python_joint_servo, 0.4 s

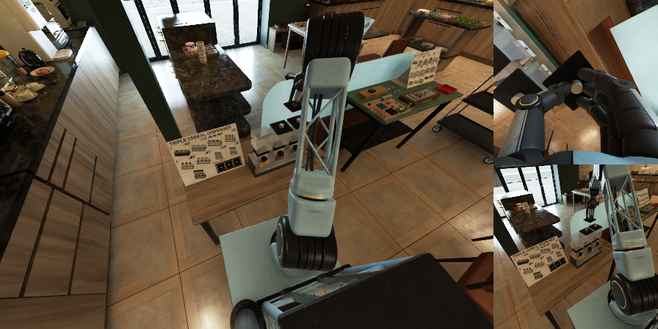R joints 21 40 -12 76 15 62 -4, 779 -364 364, 11 4 -99, 84 -54 7, 18, tips 0 -20 175, 30 11 176, 0 21 179, -30 13 176. Torso joints 555. Base. Camera 10 181 937, 57 -18 -80, -30 -96 0
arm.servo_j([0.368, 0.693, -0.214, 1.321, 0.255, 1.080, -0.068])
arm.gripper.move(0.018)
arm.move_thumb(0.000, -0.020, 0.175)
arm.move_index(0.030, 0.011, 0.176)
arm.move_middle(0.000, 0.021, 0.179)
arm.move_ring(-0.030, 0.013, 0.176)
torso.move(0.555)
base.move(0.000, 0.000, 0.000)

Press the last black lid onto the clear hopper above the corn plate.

arm.servo_j([0.309, 0.569, -0.228, 1.483, 0.231, 1.034, -0.020])
arm.gripper.move(0.003)
arm.move_thumb(0.000, -0.011, 0.172)
arm.move_middle(0.000, 0.007, 0.174)
arm.move_ring(-0.030, 0.012, 0.176)
